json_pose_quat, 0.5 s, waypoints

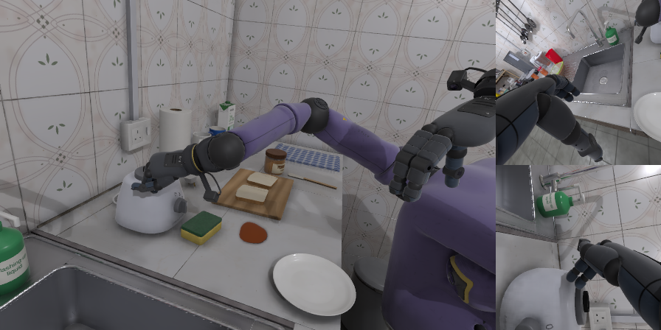R 712 -474 140, 7 -65 -76, 95 -18 24, 0, tips 44 84 67, 26 41 107, 7 41 107. L 449 -61 314, 0 0 -100, -100 0 0, 83, tips 17 11 104, 26 -92 107, 7 -92 107. Camera 817 115 436, -46 -81 -36, -89 45 12
{"right": {"position": [0.712, -0.474, 0.140], "rotation": [0.299, 0.747, 0.567, -0.179], "gripper": 0.000, "thumb": [0.044, 0.084, 0.067], "index": [0.026, 0.041, 0.107], "middle": [0.007, 0.041, 0.107]}, "left": {"position": [0.449, -0.061, 0.314], "rotation": [0.000, -0.707, 0.707, 0.001], "gripper": 0.083, "thumb": [0.017, 0.011, 0.104], "index": [0.026, -0.092, 0.107], "middle": [0.007, -0.092, 0.107]}}

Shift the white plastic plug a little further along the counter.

{"right": {"position": [0.768, -0.491, 0.093], "rotation": [0.371, 0.662, 0.611, -0.227], "thumb": [0.045, 0.084, 0.067]}}
